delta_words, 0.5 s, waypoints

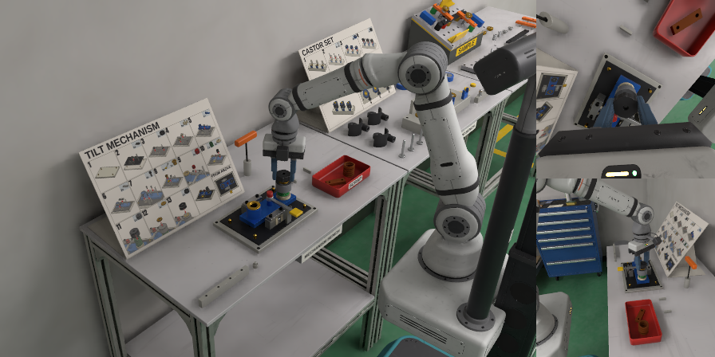R 42 970 1417, 0 100 0, 99 0 -15, 38. Camera 1081, 0 57 82, 100 0 0

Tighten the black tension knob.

R left 1 cw 65 close 9
